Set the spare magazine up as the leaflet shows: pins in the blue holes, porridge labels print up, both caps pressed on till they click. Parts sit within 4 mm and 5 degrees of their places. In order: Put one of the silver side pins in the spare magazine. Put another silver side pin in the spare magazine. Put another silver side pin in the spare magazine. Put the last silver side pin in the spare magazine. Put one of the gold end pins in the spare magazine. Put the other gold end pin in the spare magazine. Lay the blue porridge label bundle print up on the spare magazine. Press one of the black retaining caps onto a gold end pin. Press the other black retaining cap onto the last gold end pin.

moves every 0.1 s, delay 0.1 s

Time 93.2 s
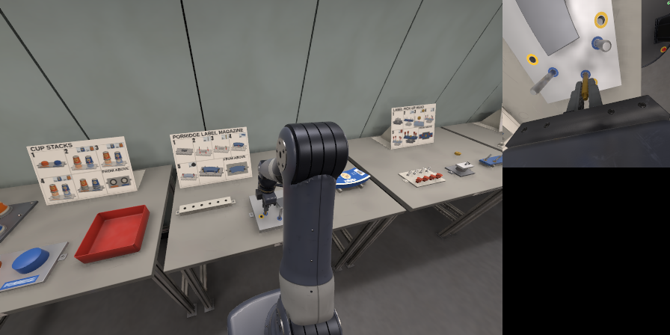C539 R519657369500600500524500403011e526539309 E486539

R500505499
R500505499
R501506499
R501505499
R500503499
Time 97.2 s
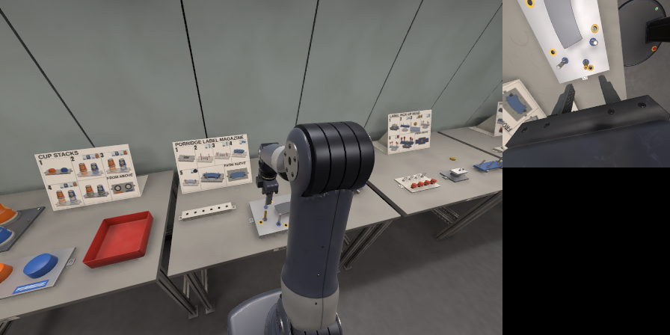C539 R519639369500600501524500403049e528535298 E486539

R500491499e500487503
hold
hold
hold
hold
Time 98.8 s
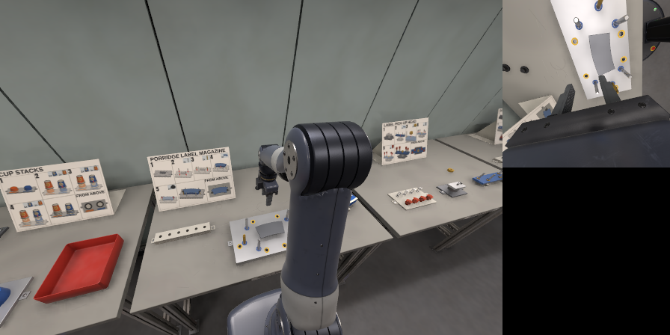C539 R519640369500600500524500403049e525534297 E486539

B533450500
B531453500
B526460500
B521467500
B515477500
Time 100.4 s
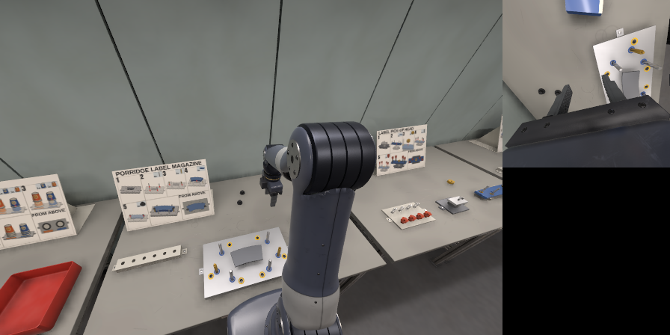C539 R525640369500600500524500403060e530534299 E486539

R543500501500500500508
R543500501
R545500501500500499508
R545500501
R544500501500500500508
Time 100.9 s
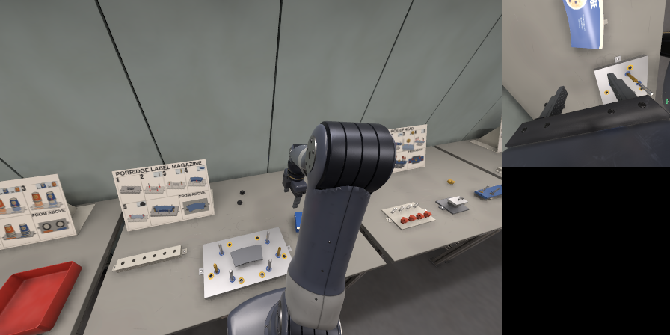C539 R548640370500600500524500403084e537535300 E486539

R543500501
R544501501500500499508
R542500501500500499500
R539500501500500500506
R535500501
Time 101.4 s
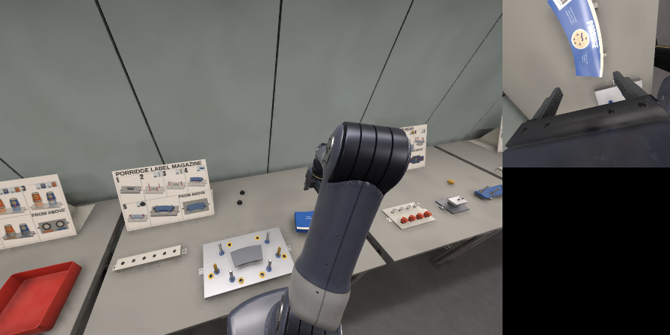C539 R571641371500600500524500403100e546537304 E486539

R530501501500500499503
R524501501
R519500501
R514500500
R508500500
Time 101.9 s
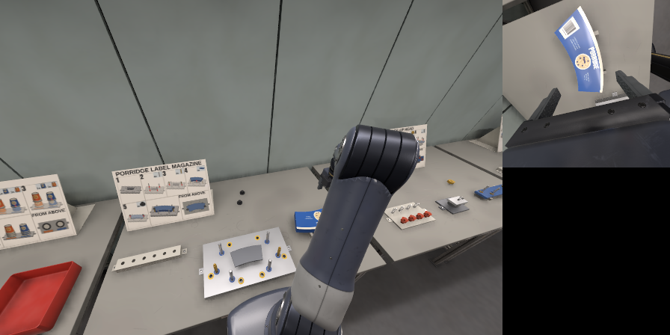C539 R587641371500600500524500403109e552540307 E486539

R505499500
hold
hold
R500500499
hold
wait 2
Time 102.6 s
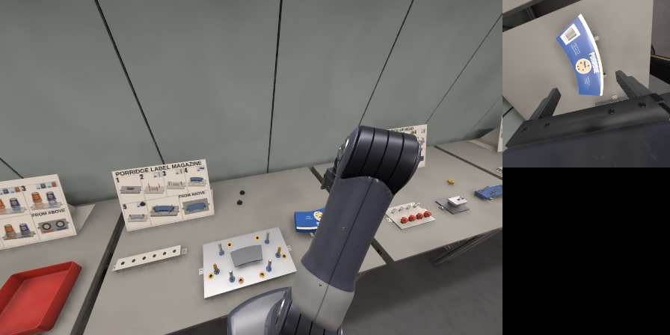C539 R589641372500600500524500403109e554541307 E486539

hold
hold
R499500499
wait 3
R499505499
R499512499
R499522499
R498530499
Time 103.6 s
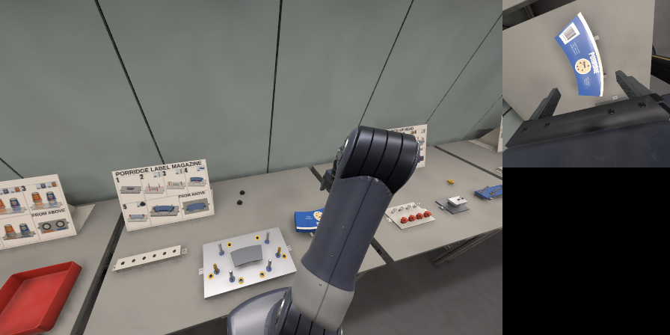C539 R589644371500600500524500403109e554542308 E486539

R498536498
R498538498
R498538498
R498535499
R498530499
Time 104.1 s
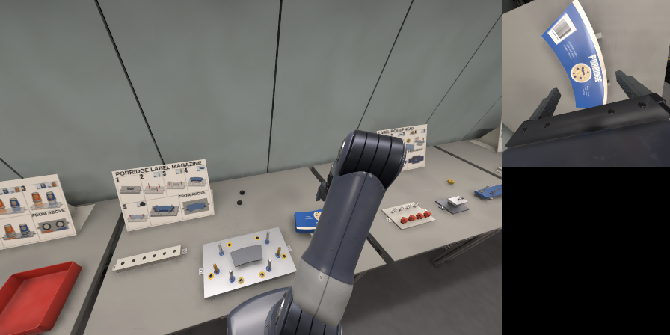C539 R588663371500600500524500403109e558548316 E486539

R499524499
R499516499501500500500
R499510499
R500505499
R500502499
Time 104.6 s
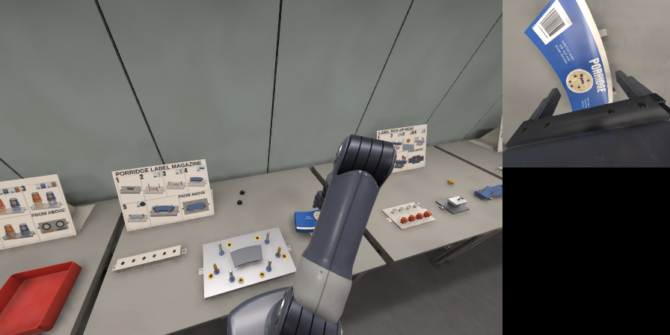C539 R587675371500600500524500403109e561553321 E486539

hold
hold
hold
R499502500
R499504500
R500508499
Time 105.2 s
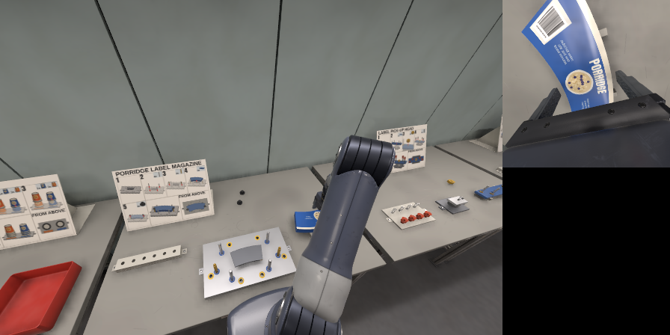C539 R587676371500600500524500403109e561553322 E486539

R500511499
R500513499
R500514500
R501514500
R500512499
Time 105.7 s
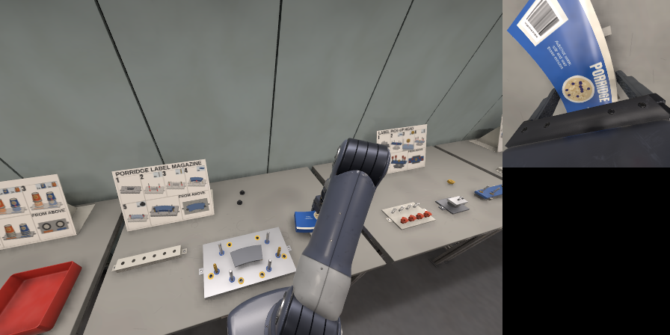C539 R587683371500600500524500403109e563557325 E486539

R500508499
R500505500
hold
hold
hold
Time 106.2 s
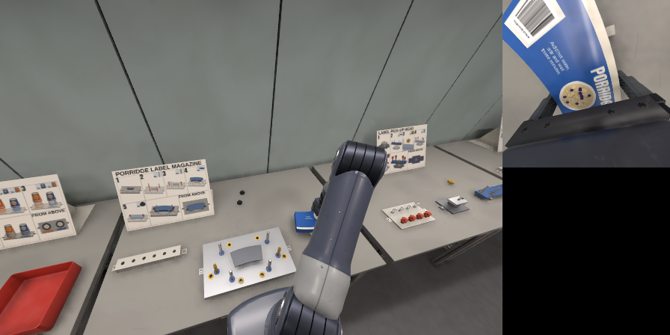C539 R587687371500600500524500403109e564559327 E486539

R500500499500500500460
R500500499500500500460
R500499499500500500460
R499499499500500500460
R499499499500500500490
R500499500500500500490
R500499500500500500490
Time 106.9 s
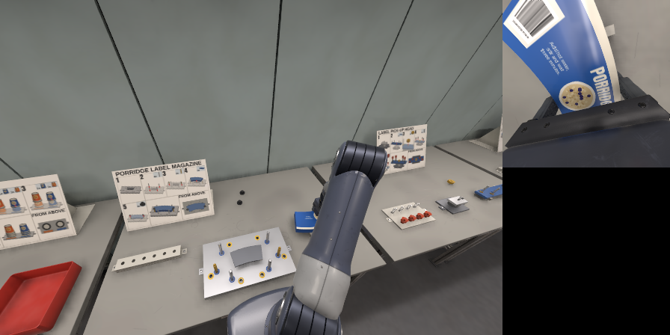C539 R587687371500600500524500403097e564559327 E486539

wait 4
R500498499
R500496499
R500493499
R499489500
R499485499
R499480499500501500500
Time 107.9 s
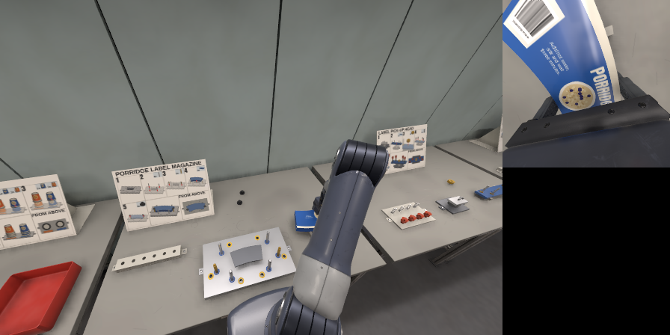C539 R587684371500600500524500403097e563558326 E486539

R497478498500506500500
R494478496500511500500
R492479495500514500500
R491479495500516500500
R490481495500517500500
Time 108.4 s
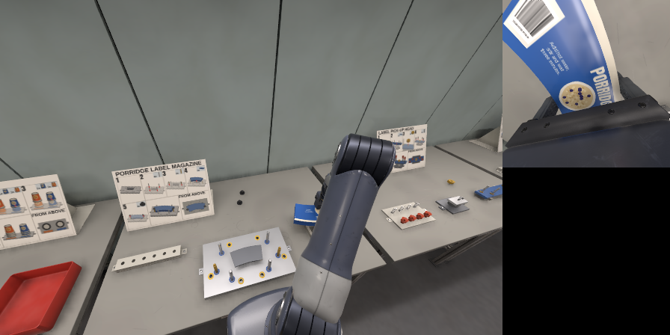C539 R585674369500600500506500400097e560552321 E486539

R490482495500518500500
R490482495500517500500
R490482495500517500500
R489484494500518500500
R488486494501517500500
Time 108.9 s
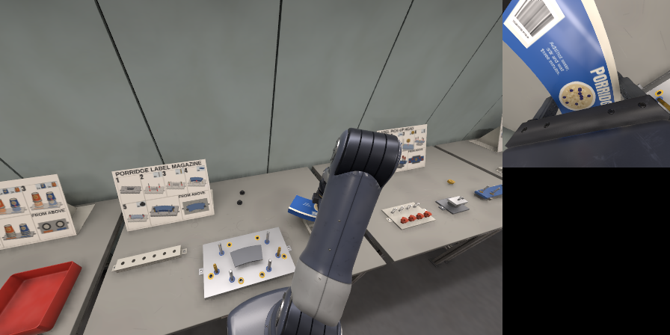C539 R579665367500600500473500404097e554545315 E486539

R487487494501517500500
R486489493500518500500
R485491492500517501500
R483491491500517501500
R482493490500517500500
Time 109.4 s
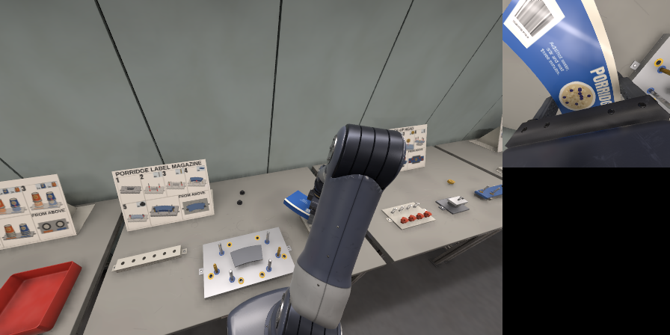C539 R572659363500600501442500418097e549541309 E486539

R482495490500517500500
R481497490500517500500
R480497490500517500500
R480498490500517500500
R480498490500517501500
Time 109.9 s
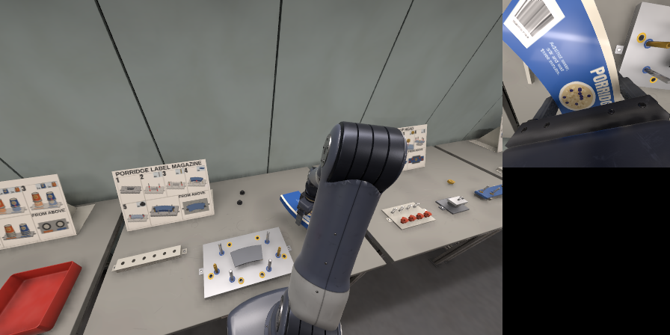C539 R561658358500600500419501442097e544537304 E486539

R480498490500517501500
R480498491500517500500
R480499490500518500500
R480499490500518500500
R480498490500517500500
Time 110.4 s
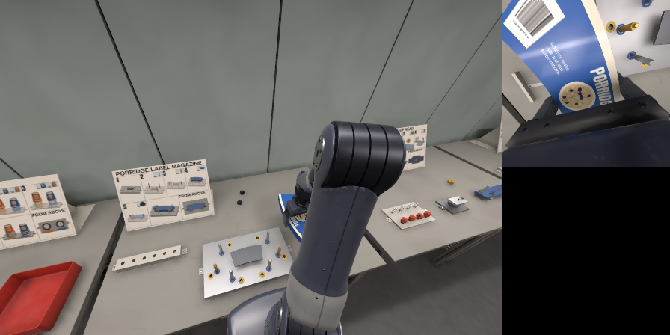C539 R550658353500600501404500472097e539535300 E486539

R480498490500517500500
R480498490500517501500
R480498490500517501500
R480499489500517500500
R480498489500517500500
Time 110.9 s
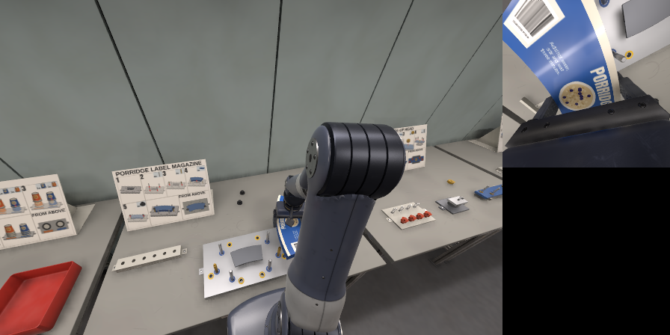C539 R539658348500600500400500505097e535533296 E486539

R480498490500517501500
R480498490500518501500
R481498489500518500500
R480498489500517500500
R480499490500517500500
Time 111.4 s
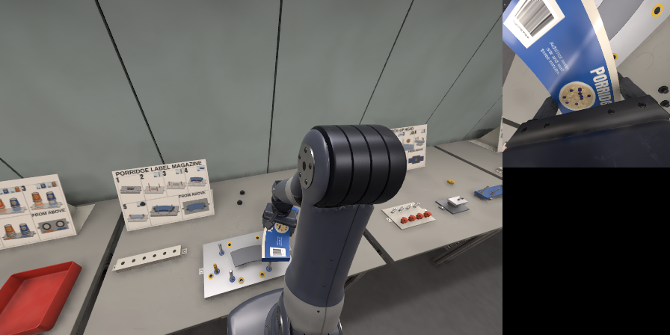C539 R528658343500600501407500538097e531532292 E486539

R481499491500518500500
R481498491500517501500
R481498490500517501500
R481499489500517500500
R480499490499518500500
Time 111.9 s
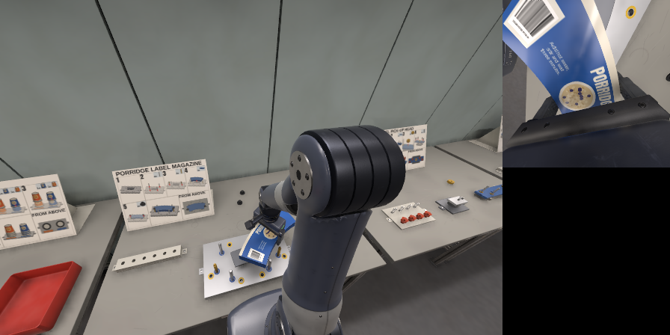C539 R517658338500600501425500566097e528531288 E486539

R480498490499517501500
R480498490500517501500
R481498490500517500500
R481499490500518500500
R481499490500518501500
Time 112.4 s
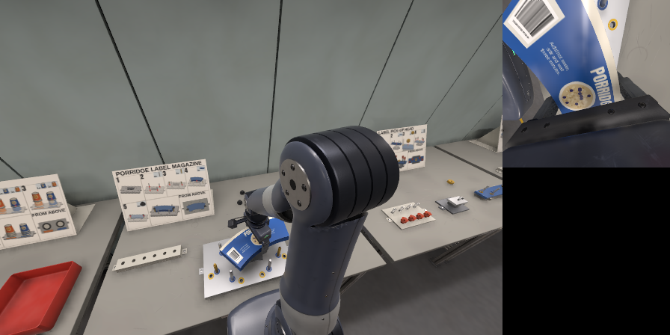C539 R506658332501600500451500587097e525531286 E486539

R481499489500517501500
R484501491500514500500
R488503494500510500500
R494504497500506501500
R499504499
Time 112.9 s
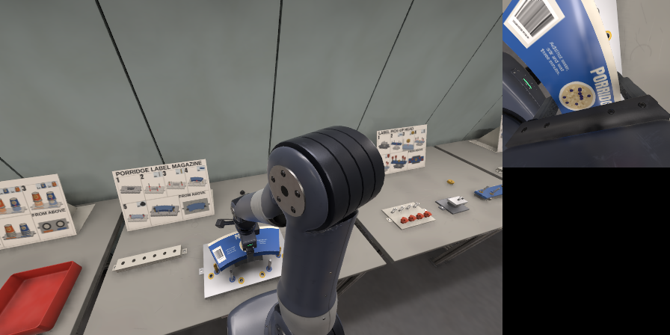C539 R498659328500600501475500597097e521531286 E486539

R501502500
R501500500
R500499500
hold
hold
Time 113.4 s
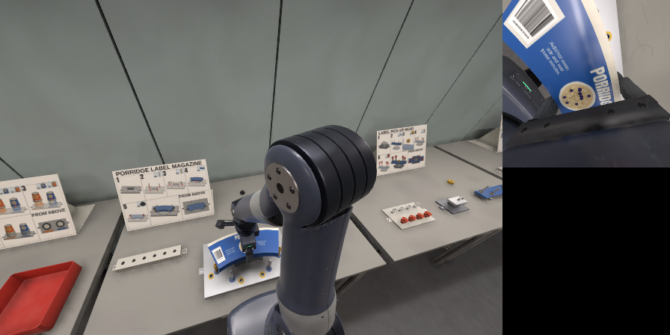C539 R497661328500600500476499597097e520531287 E486539

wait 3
R502498500
hold
hold
R501499500
hold
hold
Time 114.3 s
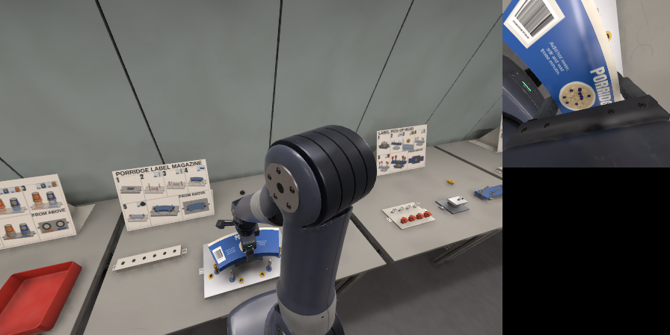C539 R498661328500600501476499597097e521531287 E486539

hold
R501500500
R501502500
R501503500
R502503499
R502503499499500499500
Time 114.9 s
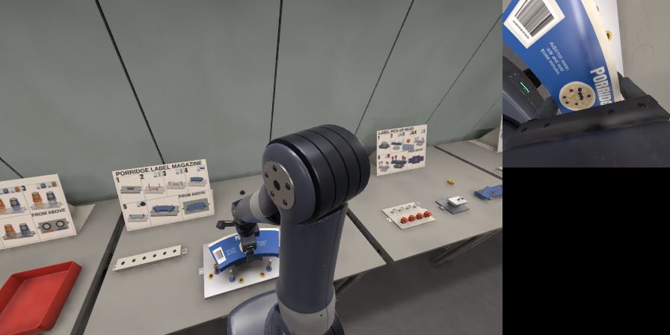C539 R498662328500600501476499597097e520532289 E486539

R502504500
R502503500
R502501500
R501500499
hold
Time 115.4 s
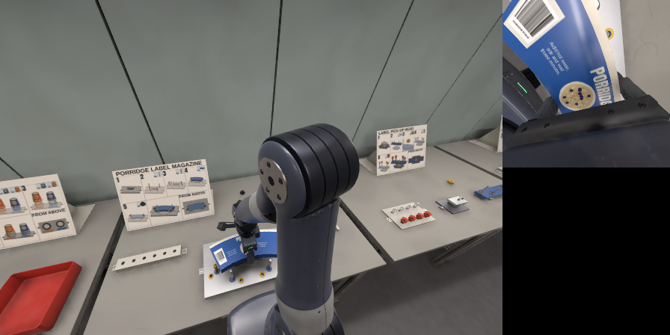C539 R498665328501600500476500597097e519533291 E486539

hold
hold
R501500500
R501501500
R501502500
R501503500
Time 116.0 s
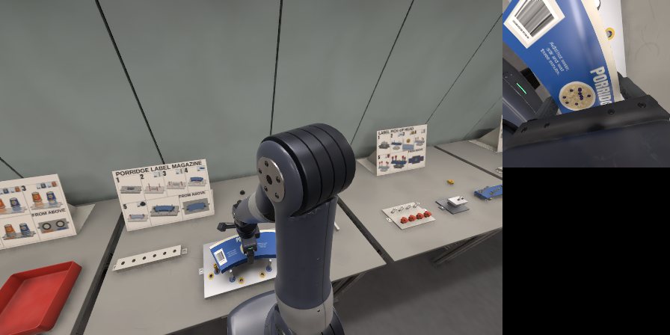C539 R499665328501600500476501597097e518533292 E486539

R501504500
R501504499
R501503499
R500503499
R500502500
